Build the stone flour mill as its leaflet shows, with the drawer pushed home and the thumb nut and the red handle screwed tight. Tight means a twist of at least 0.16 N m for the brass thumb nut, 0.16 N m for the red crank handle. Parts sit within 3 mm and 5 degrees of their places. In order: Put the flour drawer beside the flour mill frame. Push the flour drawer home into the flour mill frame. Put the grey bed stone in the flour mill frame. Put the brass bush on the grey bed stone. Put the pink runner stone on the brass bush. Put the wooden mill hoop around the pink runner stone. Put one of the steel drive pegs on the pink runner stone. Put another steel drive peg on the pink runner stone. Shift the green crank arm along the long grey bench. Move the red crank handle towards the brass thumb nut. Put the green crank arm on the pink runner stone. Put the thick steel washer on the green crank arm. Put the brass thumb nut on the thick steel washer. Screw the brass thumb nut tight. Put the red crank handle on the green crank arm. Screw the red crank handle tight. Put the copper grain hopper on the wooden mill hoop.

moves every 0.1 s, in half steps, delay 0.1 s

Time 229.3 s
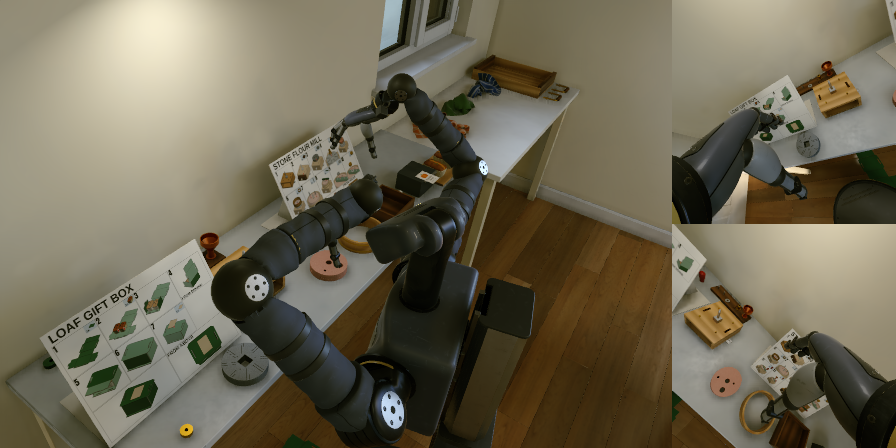C538 R525682573500600500406500535096t515488623i521606624m504606625r487607622l472604602e605688563 L501692471500600500594500465096t515512623i521394624m504394625r487393622l472396602e475648398

hold
R500494500 L500494500
R500482500e500482500 L500482500e500482500
R501464498e500466500 L501464498e500464500
R501452498e501452498 L501452498e500454500
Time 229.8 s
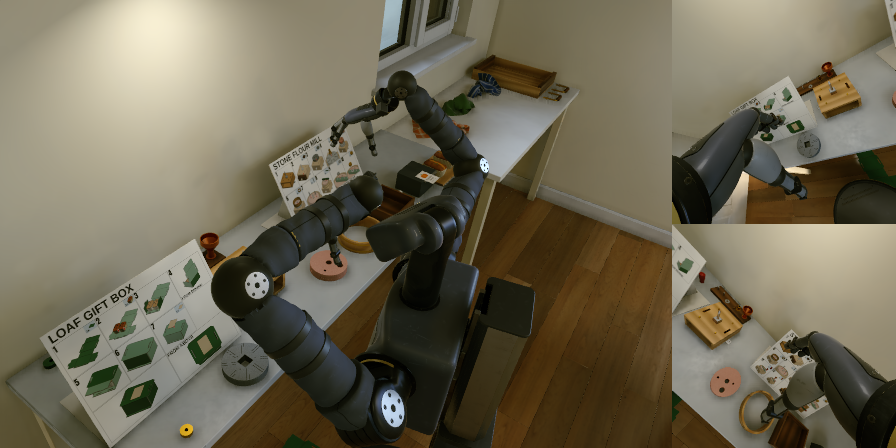C538 R525679573500600500406500535096t515488623i521606624m504606625r487607622l472604602e606686563 L501689471500600500594500465096t515512623i521394624m504394625r487393622l472396602e476646398

R501448498e501444496 L501448498e502454499
R500450500e501448496 L500450500e502456499
R500456500e500458500 L500458500e500460500
R500462500e499462502 L500462500e499460502
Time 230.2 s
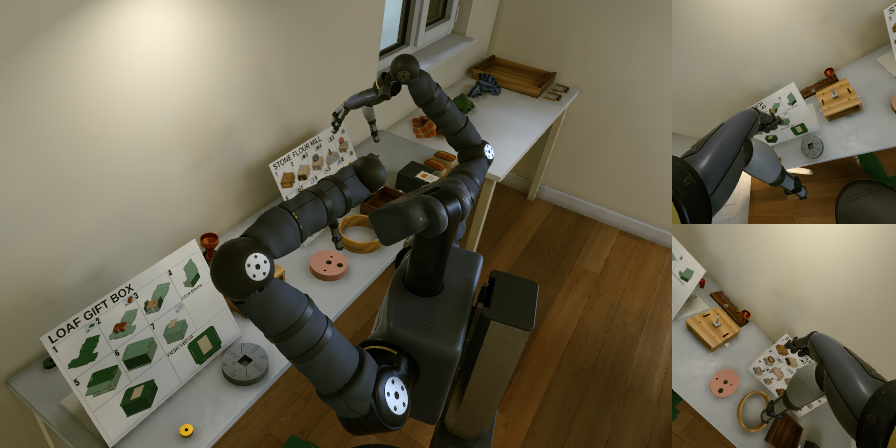C538 R525668573500600500406500535096t515488623i521606624m504606625r487607622l472604602e606673562 L501677471500600500594500465096t515512623i521394624m504394625r487393622l472396602e476635398

R500468500e498470506 L500468500e498460501
R500480500e496484507 L500480500e498470501
hold
hold
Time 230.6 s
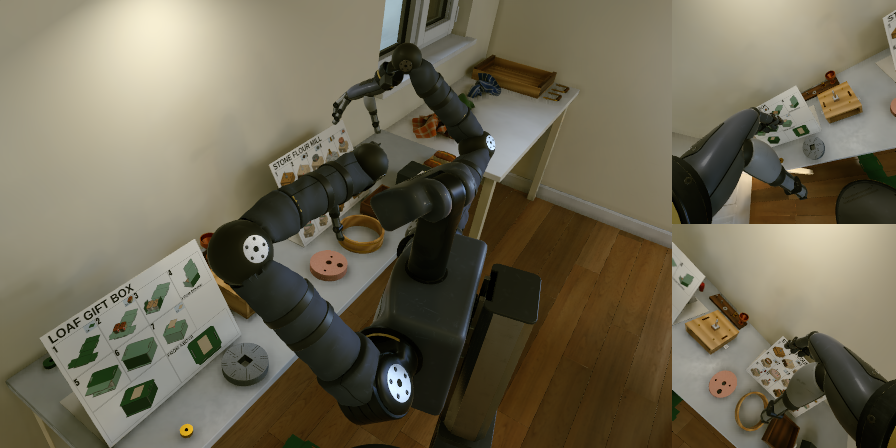C538 R525663573500600500406500535096t515488623i521606624m504606625r487607622l472604602e606669563 L501673471500600500594500465096t515512623i521394624m504394625r487393622l472396602e476629398

hold
hold
hold
B500500495
B500500484
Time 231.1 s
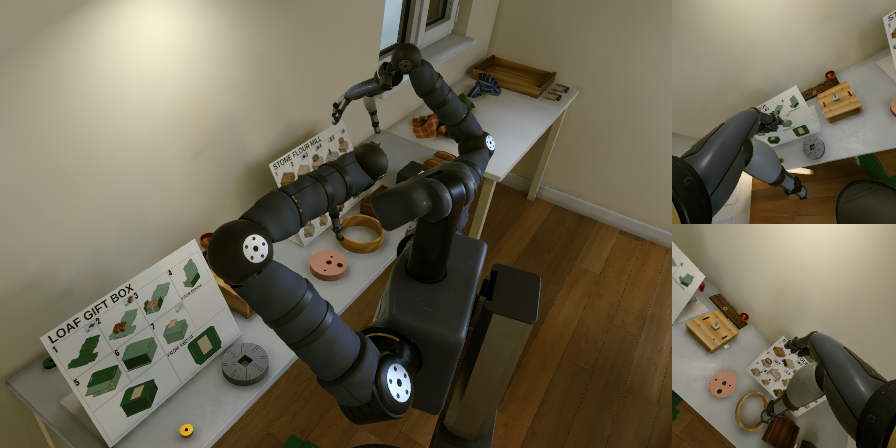C538 R525663573500600500406500535096t515488623i521606624m504606625r487607622l472604602e606670563 L501673471500600500594500465096t515512623i521394624m504394625r487393622l472396602e475629398

B500500467
L501500502 B500500452
R506500502 B500500440
R506500502 B500500432
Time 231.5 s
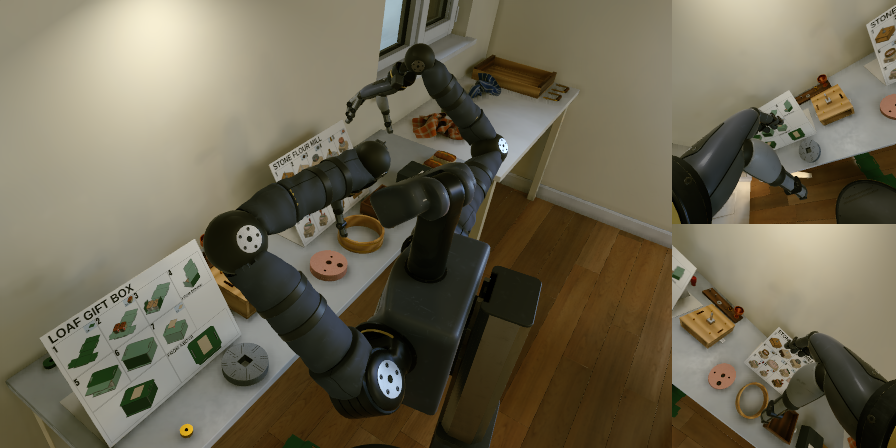C538 R540663576500600500411500545096t515488623i521606624m504606625r487607622l472604602e622670557 L505673478500600500589500455096t515512623i521394624m504394625r487393622l472396602e472629410

L502500501 B500500428
B500500429
R501498498 B500500434
B500500442
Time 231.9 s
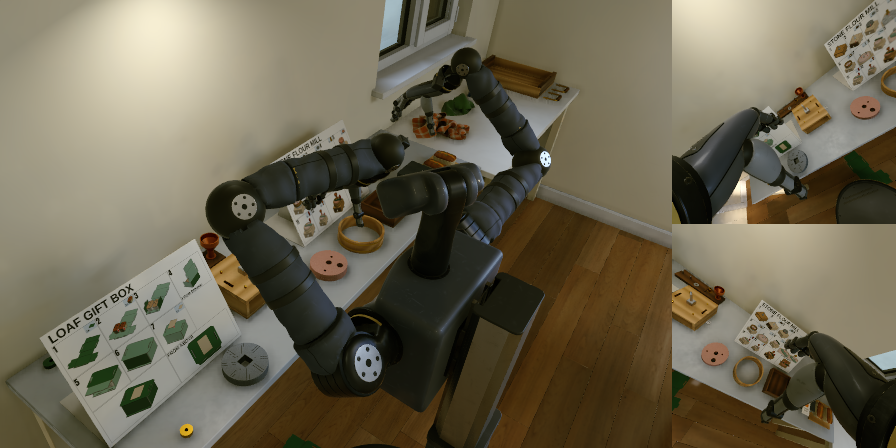C538 R568663579500600500420500561096t515488623i521606624m504606625r487607622l472604602e641670547 L515673489500600500580500440096t515512623i521394624m504394625r487393622l472396602e470629426

B500500454
R496500499 B500500469
B500500486
R494500500 L497500497 B507500505
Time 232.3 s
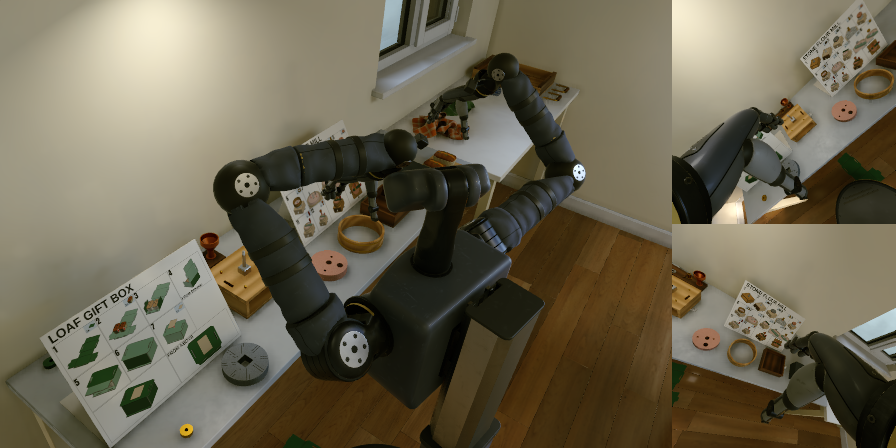C538 R589663577500600500430500571096t515488623i521606624m504606625r487607622l472604602e657670535 L524673496500600500570500429096t515512623i521394624m504394625r487393622l472396602e470629440

B520500526
R491500503 L491500501 B533501543
R483504509 B541502554
B542502553
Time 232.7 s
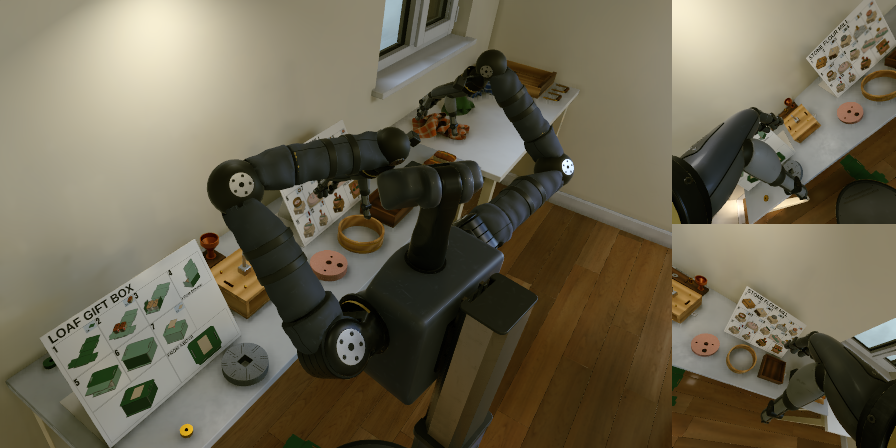C538 R570663585499600500424499565096t515488623i521606624m504606625r487607622l472604602e637669552 L512673498499600500576501435096t515512623i521394624m504394625r487393622l472396602e461629438

B534501542
B519501523
R518492489
R522494490
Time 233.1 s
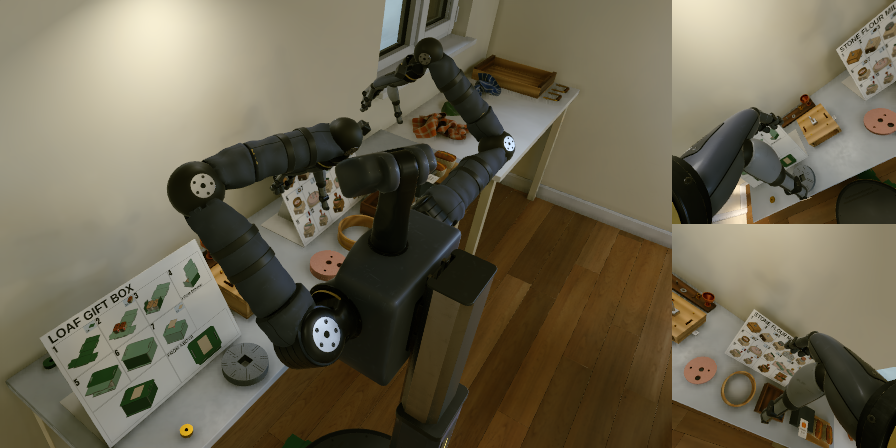C538 R542664593501600500418501557096t515488623i521606624m504606625r487607622l472604602e620669564 L494673501501600500582499443096t515512623i521394624m504394625r487393622l472396602e453629436

hold
hold
hold
L493502502
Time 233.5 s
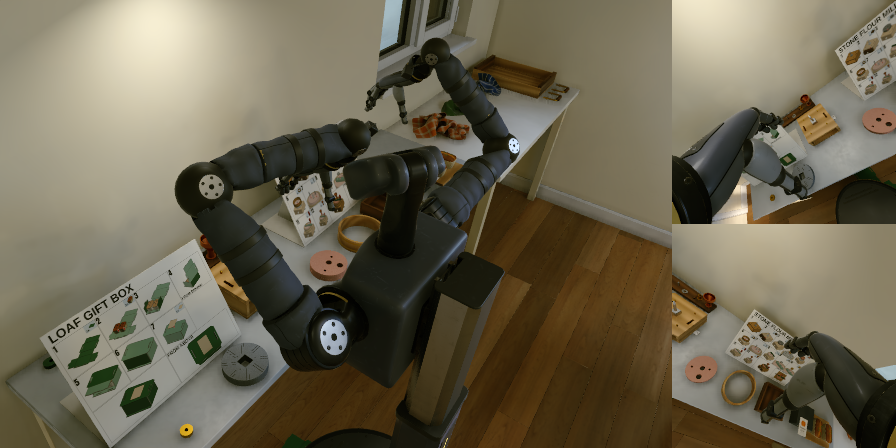C538 R545663593500600500418500557096t515488623i521606624m504606625r487607622l472604602e621670563 L497673500500600500582500443096t515512623i521394624m504394625r487393622l472396602e454629436

hold
hold
hold
hold
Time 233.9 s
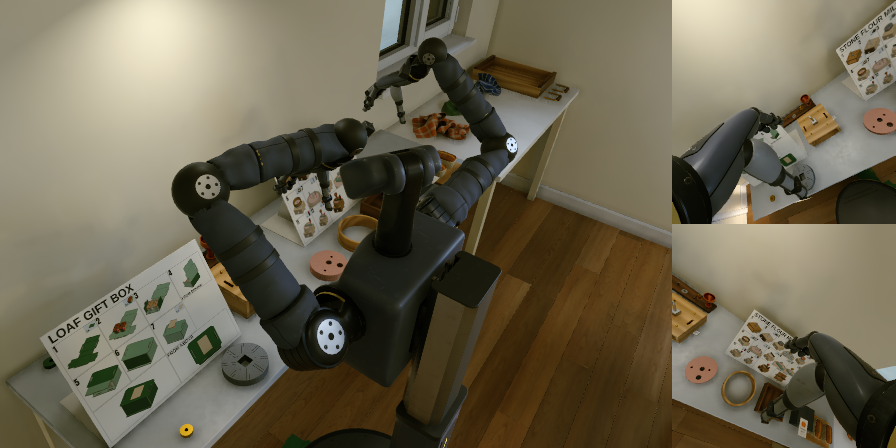C538 R546663592500600500418500557096t515488623i521606624m504606625r487607622l472604602e621669563 L497673500500600500582500443096t515512623i521394624m504394625r487393622l472396602e454629436

L474502496e491498476
L449500491500502500500e479500452
L424498483500504500500e460516438
L401498480500506500500e445534435
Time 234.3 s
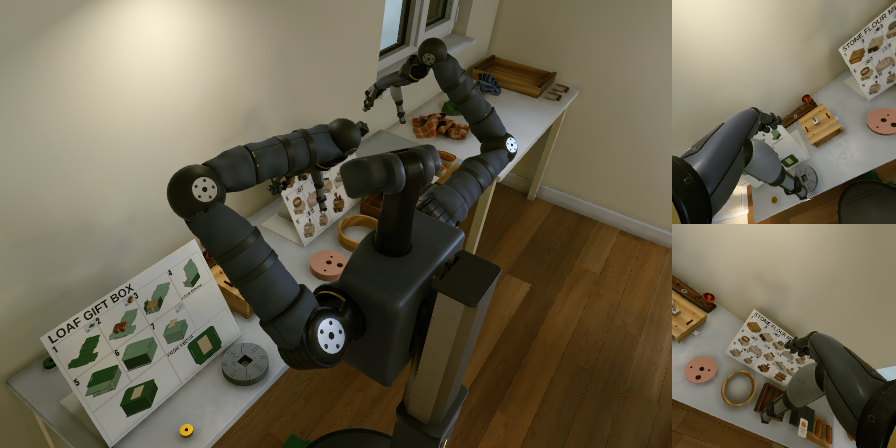C538 R545663593500600500418500557096t515488623i521606624m504606625r487607622l472604602e621669563 L491673500500600500582500442096t515512623i521394624m504394625r487393622l472396602e452629431

L385500479500506500500
L377502479500506500500
L378502475500506500500
L381500472500506500500
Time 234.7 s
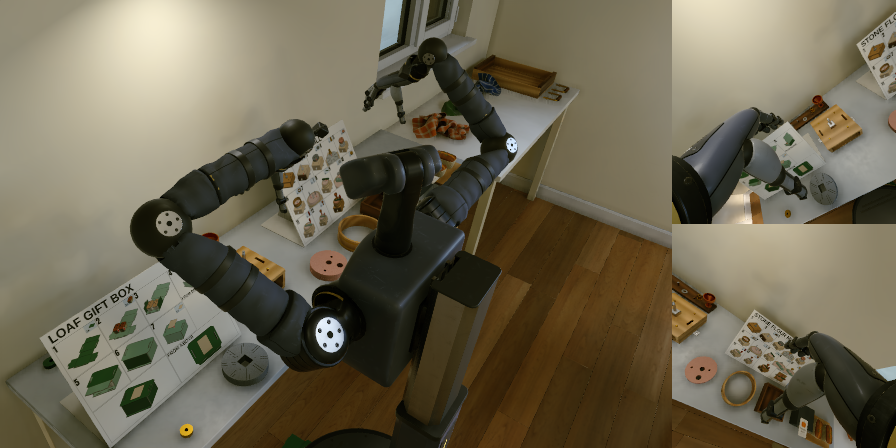C538 R545663593500600500418500557096t515488623i521606624m504606625r487607622l472604602e621670563 L465673495500600500579499438096t515512623i521394624m504394625r487393622l472396602e437641413

L383498464500506500500
L386502457502506501500e477550424
L396516445501506502500e486550416
L410534431499504502500
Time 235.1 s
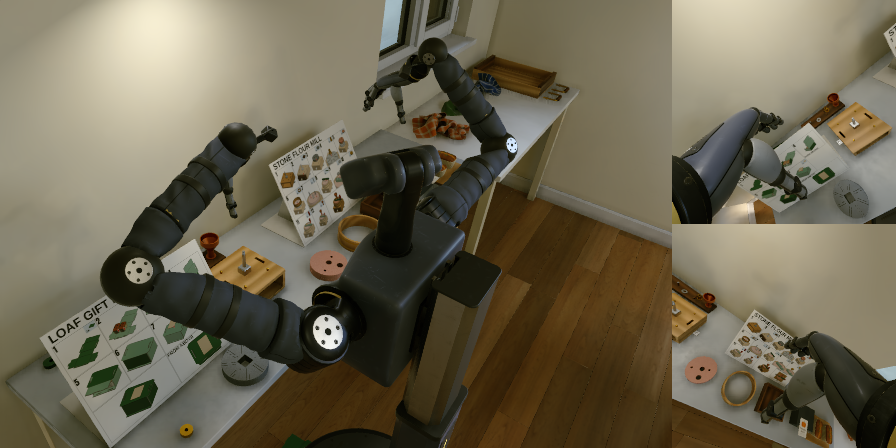C538 R545663592500600500418500557096t515488623i521606624m504606625r487607622l472604602e621670563 L443673488501600500576499435096t515512623i521394624m504394625r487393622l472396602e432650401

L430554422500504500500
L443568420500506500500
L454580419
L459584421500504500500
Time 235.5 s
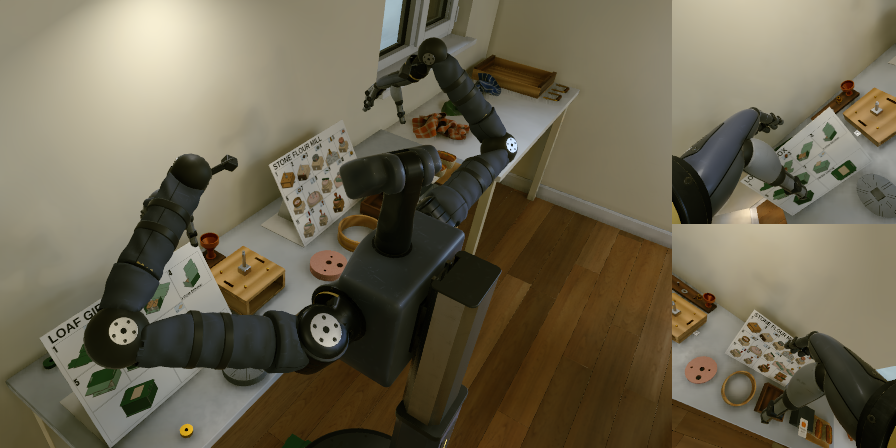C538 R545663592500600500418500557096t515488623i521606624m504606625r487607622l472604602e621669563 L425686471500600500573500432096t515512623i521394624m504394625r487393622l472396602e432668376

L463578428500504500500
L469568436500504500500
L477550453
L484534470
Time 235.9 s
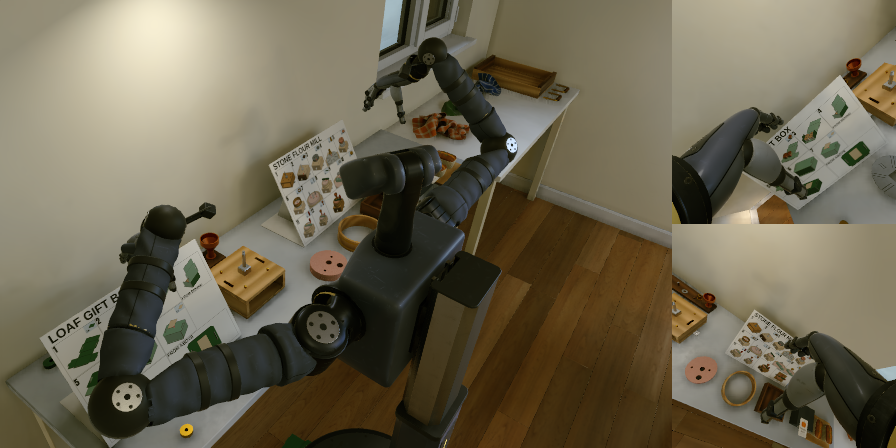C538 R545663592500600500418500557096t515488623i521606624m504606625r487607622l472604602e621669563 L419701457501600500571500430096t515512623i521394624m504394625r487393622l472396602e437677363

L492516485
hold
hold
hold
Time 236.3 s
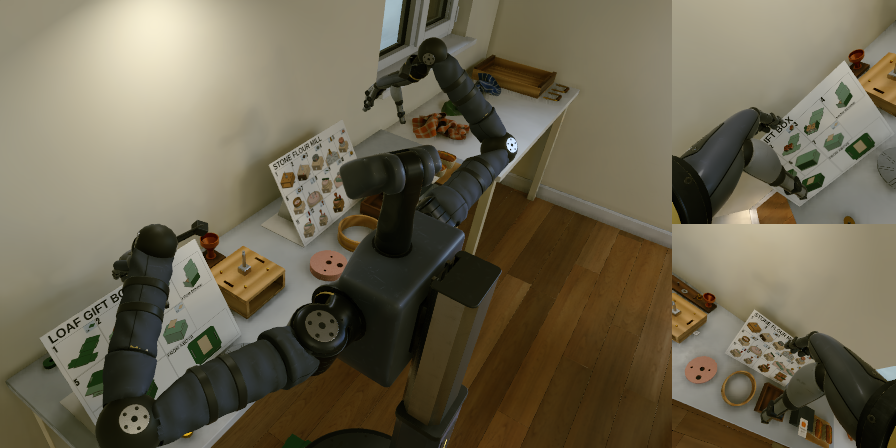C538 R545663592500600500418500557096t515488623i521606624m504606625r487607622l472604602e621669563 L417705453501600500571500430096t515512623i521394624m504394625r487393622l472396602e440680359

L500500500
R500500500
R501502504
R503504509498500501500e502506501
R506506514497500503500e502508501
R506510521496500505500e504510499
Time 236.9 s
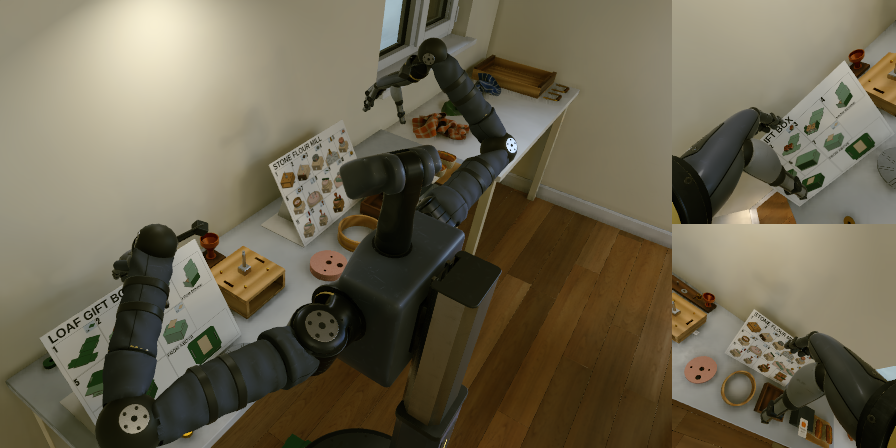C538 R545664593500600499418500557096t515488623i521606624m504606625r487607622l472604602e621670563 L416705453501600500571500430096t515512623i521394624m504394625r487393622l472396602e440680359

R505514525494500505500e501514502
R506516527494500505500e504516501
R507520531494500506500e501520504
R506520535494502506500e501520504
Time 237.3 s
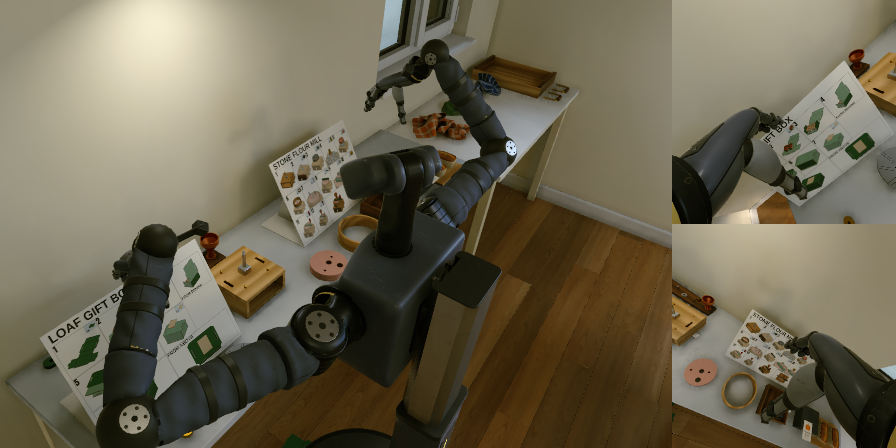C538 R547667599496600495418499557096t515488623i521606624m504606625r487607622l472604602e621674564 L417705453501600500571500430096t515512623i521394624m504394625r487393622l472396602e440680359

R507526540494500506500e498520506
R506530542492500506500
R504534543492500506500
R501536546494500506500e495526509
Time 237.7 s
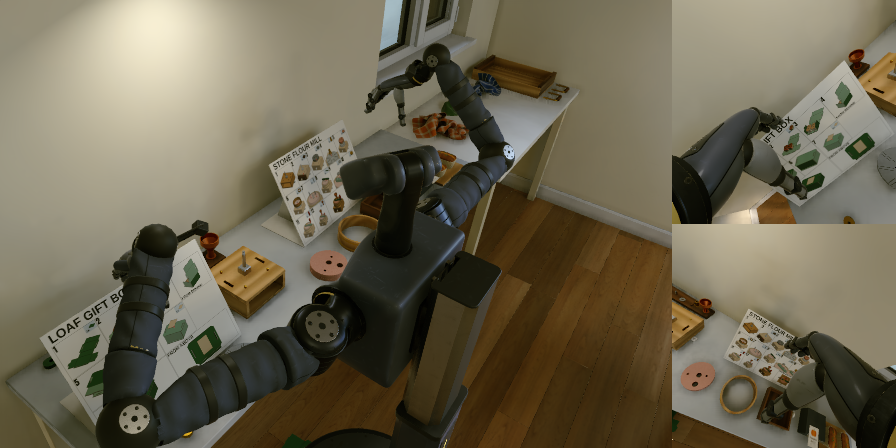C538 R548673607490599489418498558096t515488623i521606624m504606625r487607622l472604602e621678565 L417705453501600500571500430096t515512623i521394624m504394625r487393622l472396602e440681359

R499538546494498506500e490528514
R494540546494498506500e487524515
R492544548494498505500e488520511
R490546547496498505500e488516513
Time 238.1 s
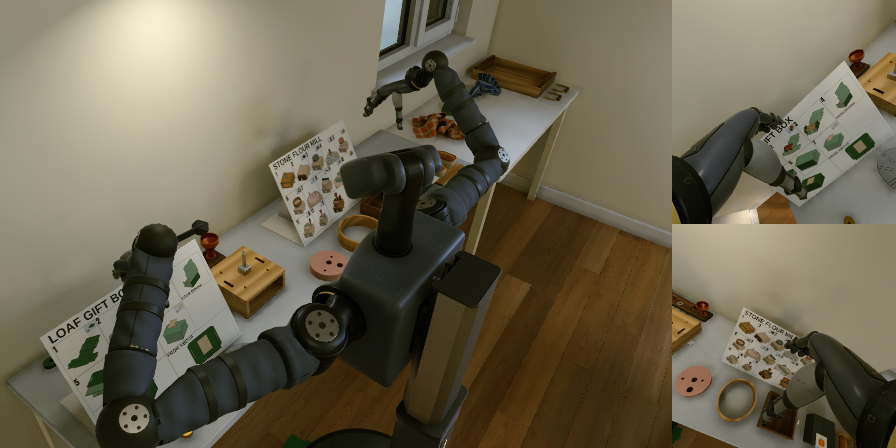C538 R547681617486598484418497557096t515488623i521606624m504606625r487607622l472604602e618683568 L417705453501600500571500430096t515512623i521394624m504394625r487393622l472396602e440680359

R488546545499496504500e485516514
R487544544499496502500e483512516
R487542544e481508515
R487540544
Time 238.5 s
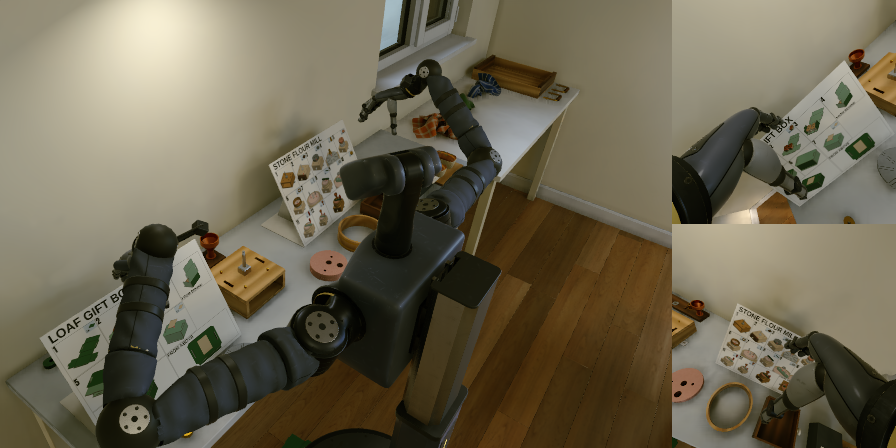C538 R544691627484597482416496555096t515488623i521606624m504606625r487607622l472604602e614686571 L417705453500600500571500430096t515512623i521394624m504394625r487393622l472396602e440681359

R487540542502498499500
R488536540505498497500e479502513
R490530539506498495500e477502514
R495526538506498494500
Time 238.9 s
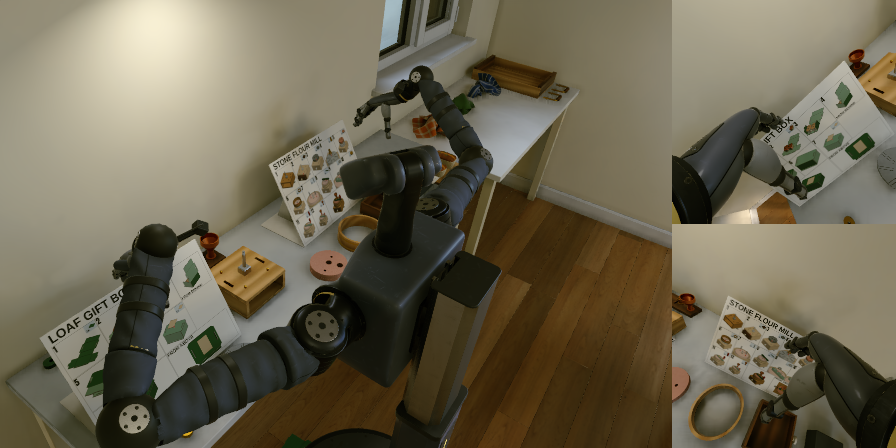C538 R542698635485597483416496554096t515488623i521606624m504606625r487607622l472604602e611687573 L417705453501600500571500430096t515512623i521394624m504394625r487393622l472396602e440680359

R498524535508500494500
R500518535508500494500
R504514535509500492500
R507510531509500492500
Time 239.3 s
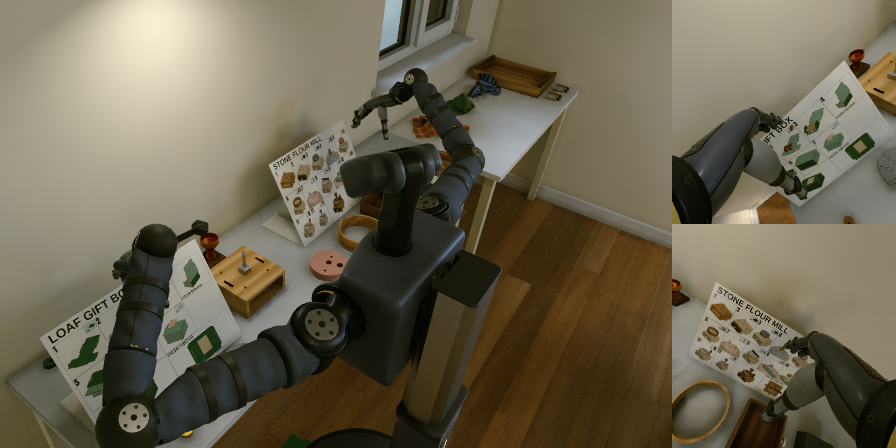C538 R542703643489599488415498553096t515488623i521606624m504606625r487607622l472604602e605688576 L417705453501600500571500430096t515512623i521394624m504394625r487393622l472396602e440680359

R510508530509502492500
R513504527509502492500
R513502525508502494500
R514500521508502494500
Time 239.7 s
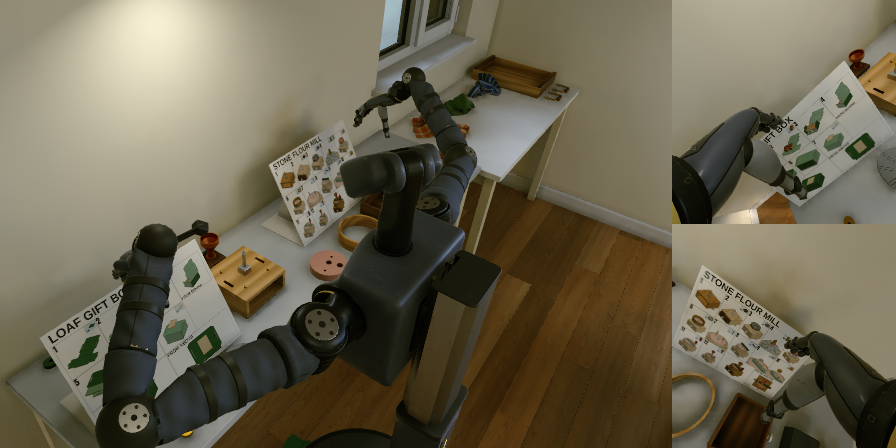C538 R544705650495600494416499554096t515488623i521606624m504606625r487607622l472604602e601689578 L417705453501600500571500430096t515512623i521394624m504394625r487393622l472396602e440680359

R513500519508502494500
R512498516506502495500
R511498512503500497500
R508498509503500497500
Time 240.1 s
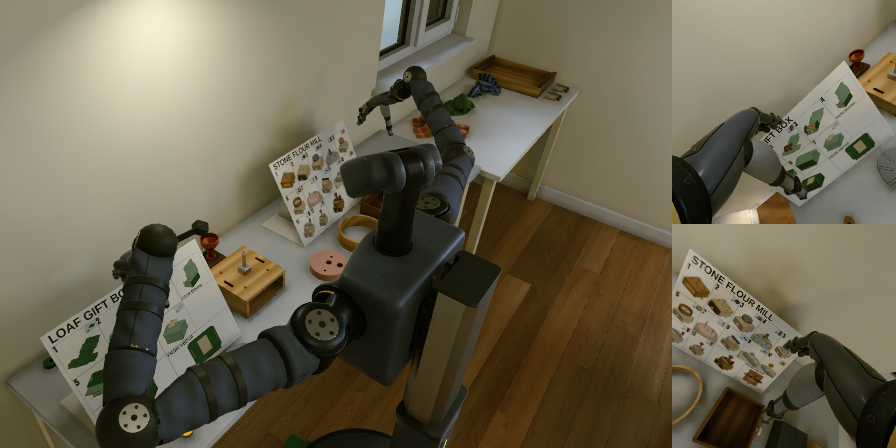C538 R547705654499600499416500555096t515488623i521606624m504606625r487607622l472604602e600689579 L417705453500600500571500430096t515512623i521394624m504394625r487393622l472396602e440680359

Re510486495
R501500502
Re512486495
R500500500e512486495
Re512486493
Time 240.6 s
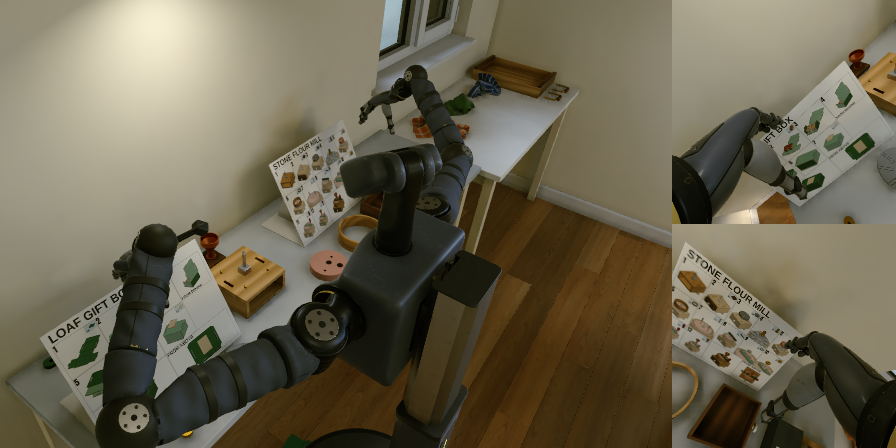C538 R548705655500600500416500555096t515488623i521606624m504606625r487607622l472604602e599689579 L417705453501600500571500430096t515512623i521394624m504394625r487393622l472396602e440680359

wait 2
R501524498t500504501i500496501m500496500r500496500l500497502
R500554500499500498500t500512501i500488501m500488500r500488500l500491505
R500586500495500494500t500511501i500488501m500488500r500488500
R498606501494500492500t500513500i500488500m500488500r500488500l501491504
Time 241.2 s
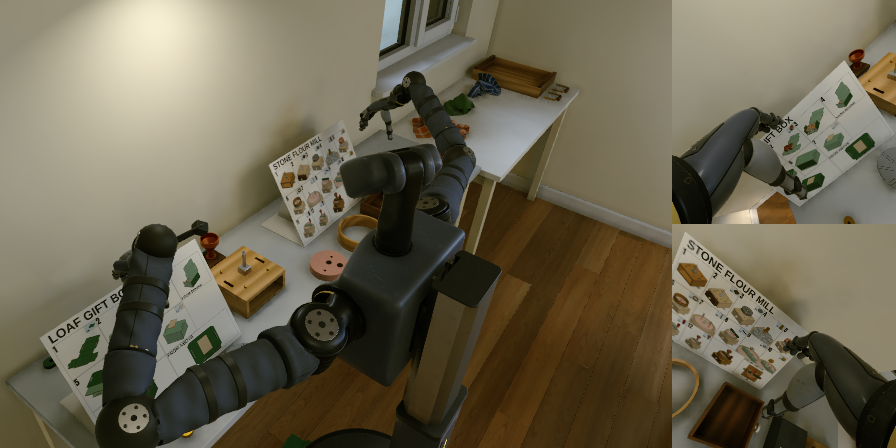C538 R548715655502600498416503555083t515498624i521595626m504596625r488596622l472597606e602691578 L417705453501600500571500430096t515512623i521394624m504394625r487393622l472396602e440680359

R498622501494502492500t500512500i500489500m500488500r500488500l501490503
R498628501496502493500t500512500i500489500m500488500r500488500l501490502
R500628500496500493500t500513500i500489500m500488500r500488500l500488501 L500500500
R500626500494500492500t500512500i500489500m500488500r500488500l500488500
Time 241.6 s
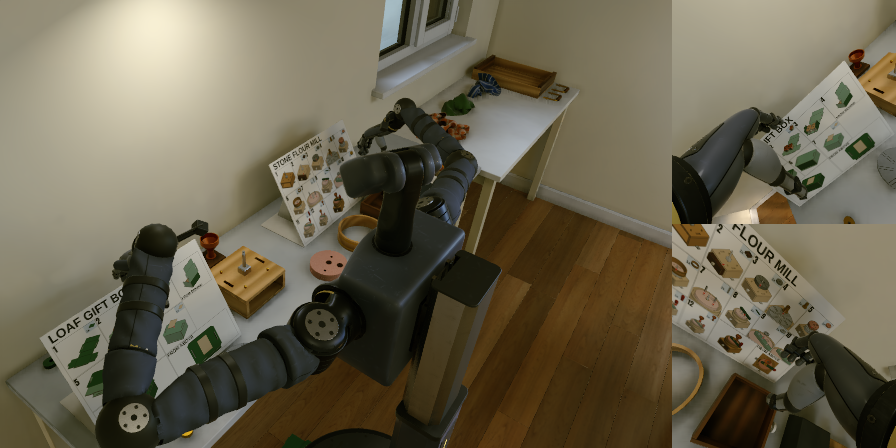C538 R548742655508599494417510555055t515512624i521582626m504582625r488582622l473584609e602695577 L417705453501600500571500430096t515512623i521394624m504394625r487393622l472396602e440680359

R498620501496500493500t500510500i500494500m500490500r500494500l500490500
R498608501496500493500t500507499i500495499m500498499r500494500l500495500
R498580499497500495500t500499500i500496500m500497500l500498500
R500552500499500498500t500501500i500497500r500497500l500499500
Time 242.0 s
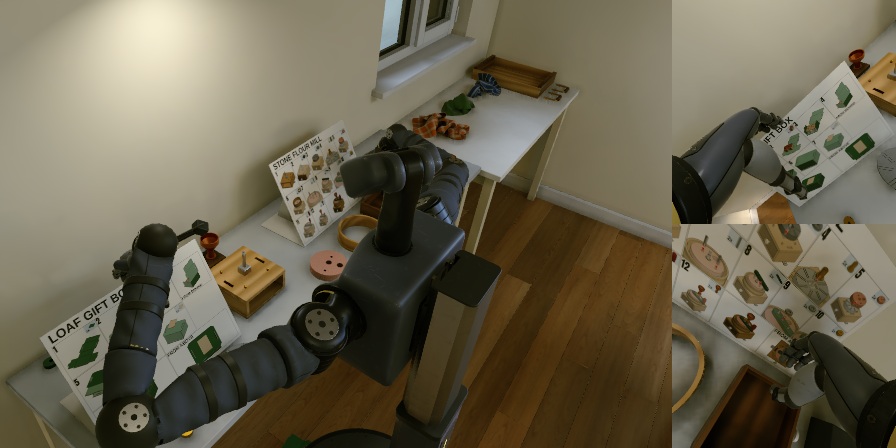C538 R548763655513599491418516554037t515522624i521574625m504574625r488574622l473575609e598701578 L417705453501600500571500430096t515512623i521394624m504394625r487393622l472396602e440680359

R501526498501500498500t501509498i500494499m500495499
Rt500502500i500498500m500499500r500499500
Rt501510498i500494499m500497499
Rt499496501i500502501m500501501
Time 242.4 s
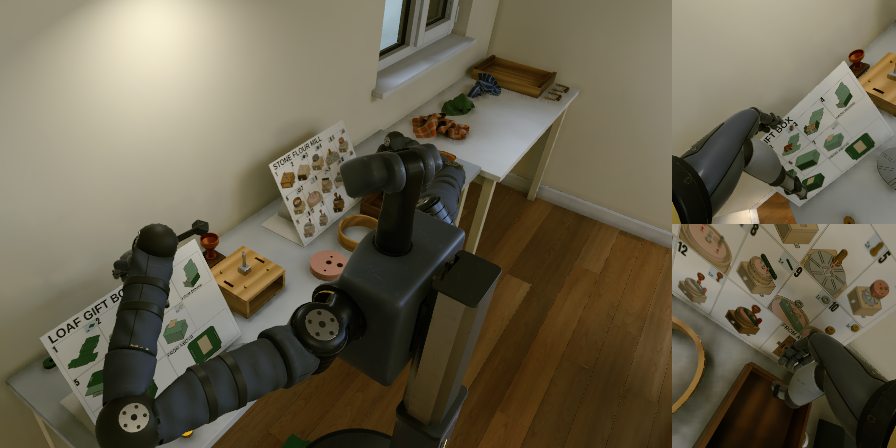C538 R548768655514599491418517554030t516525623i521569625m504571625r488572622l473574609e596703579 L417705453501600500571500430096t515512623i521394624m504394625r487393622l472396602e440680359

hold
hold
hold
hold
hold
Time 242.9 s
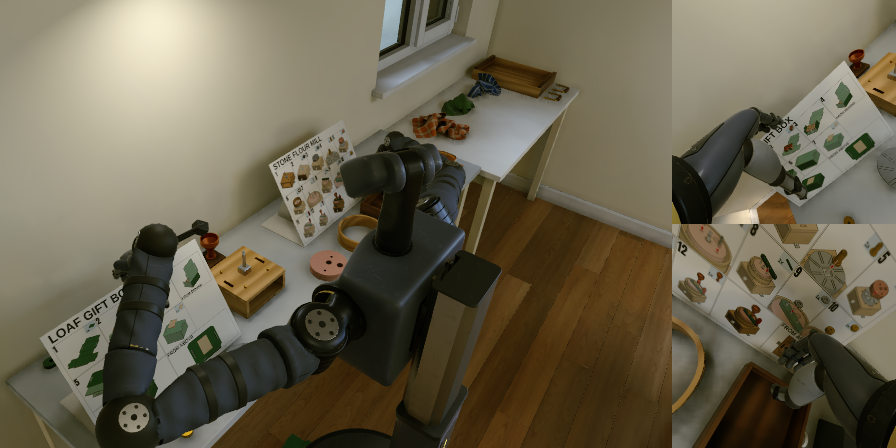C538 R548768655514599491418517554034t515523624i521571626m504572625r488572622l473574609e597703579 L417705453501600500571500430096t515512623i521394624m504394625r487393622l472396602e440680359

R504522501498500499500e491502503
R506544502
R502556501
R501558498
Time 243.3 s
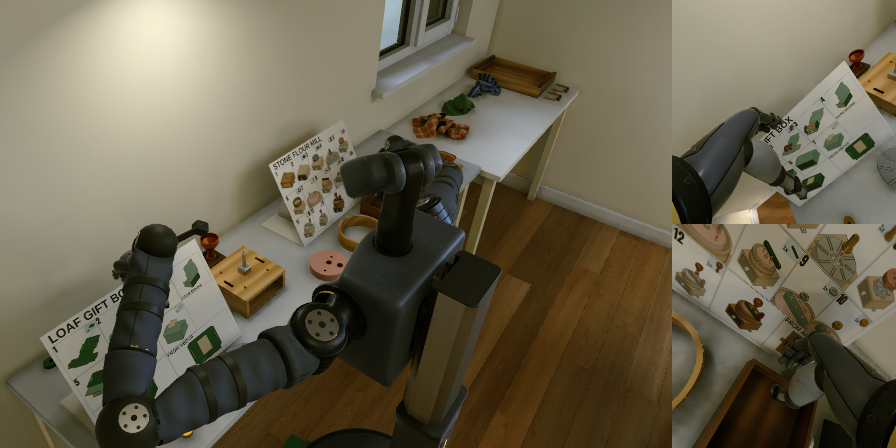C538 R548774655514598490418518554034t515522624i521571626m504572625r488572622l473574609e595704579 L417705453501600500571500430096t515512623i521394624m504394625r487393622l472396602e440680359

R501548498
R500534500
R500518500
hold
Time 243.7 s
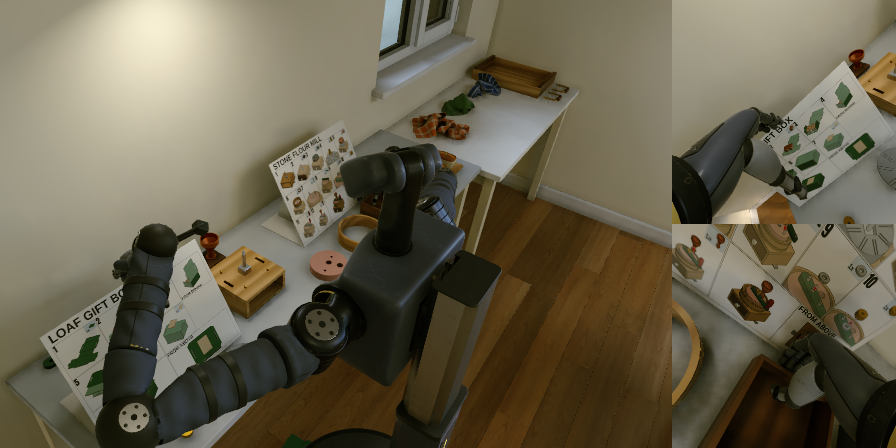C538 R548783655514598490418518554034t515522624i521571626m504572625r488572622l473574609e592709579 L417705453501600500571500430096t515512623i521394624m504394625r487393622l472396602e440680359

hold
Rt500504500i500495500m500495500r500496500l500496500
Rt500505500i500494500r500495500l500495500
Ri500494500m500495500r500495500l500495500
Rt500504500i500494500m500495500r500495500l500495500
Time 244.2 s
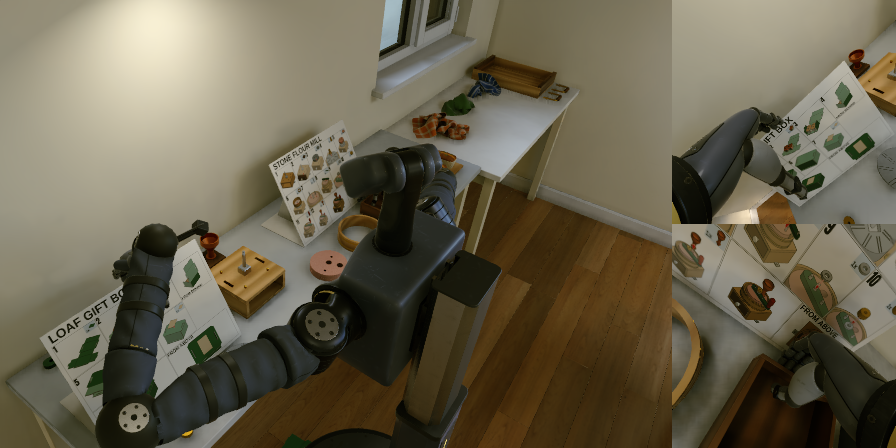C538 R548783655514598490418517554027t515525624i521567626m504568626r488569622l473571609e591710579 L417705453501600500571500430096t515512623i521394624m504394625r487393622l472396602e440680359

Rt500504500i500494500m500495500r500495500l500495500
Ri500494500m500494500r500495500l500495500
Rt500504500i500493499m500494499r500495500l500495500
Rt500504500i500493499m500494499r500495500l500495500
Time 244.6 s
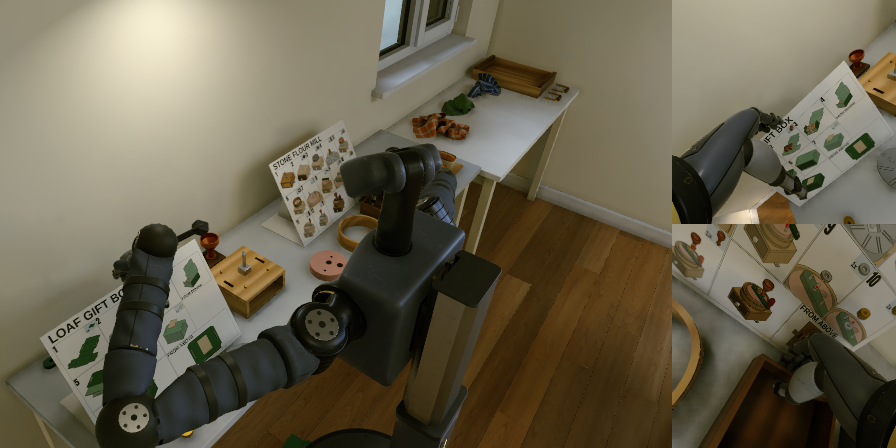C538 R548783655514598490418517554016t515530624i521560626m504562626r488563622l472565609e591710579 L417705453501600500571500430096t515512623i521394624m504394625r487393622l472396602e440680359

Rt500504500i500494500m500495500r500495500l500495500
Rt500504500i500501500m500496500r500495500l500495500
Rt500504500i500502500m500496500r500495500l500495500
Rt500504500m500495500r500494500l500495500
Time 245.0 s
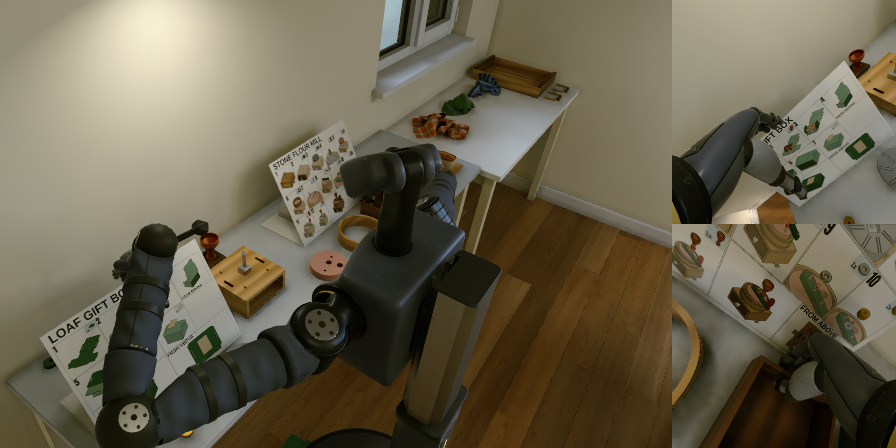C538 R548783655514598490418517554006t515534624i521555626m504555625r488557622l472559609e591710579 L417705453501600500571500430096t515512623i521394624m504394625r487393622l472396602e440680359

Rt500506498i500495499m500499499r500494500l500494500
Rt502520492i499487496m500495497r500496498
Rt504532484i499481492m501492495r501494497
Rt505535481i499482491m501491495r501493497
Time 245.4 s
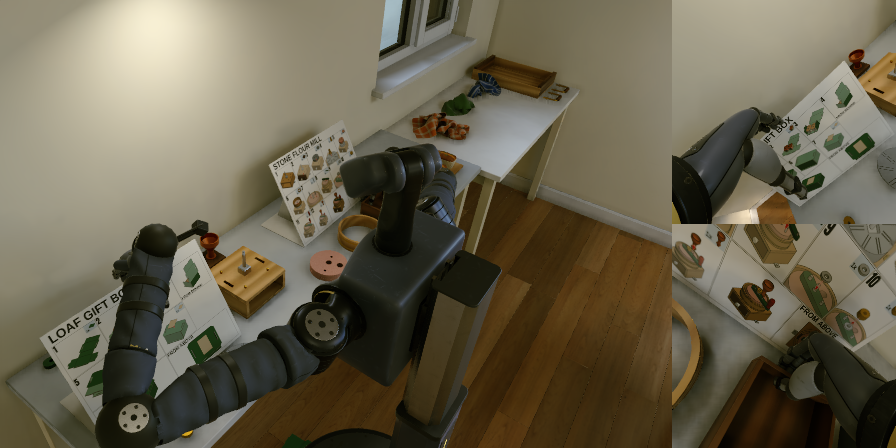C538 R548783655514598490418517554003t515536624i521553625m504554625r487552623l472552609e591710579 L417705453501600500571500430096t515512623i521394624m504394625r487393622l472396602e440680359

Rt504535482i497481491m501490495r501495498l500498500
Rm500491496r501495498
Ri499480491r501495498
Ri500479490
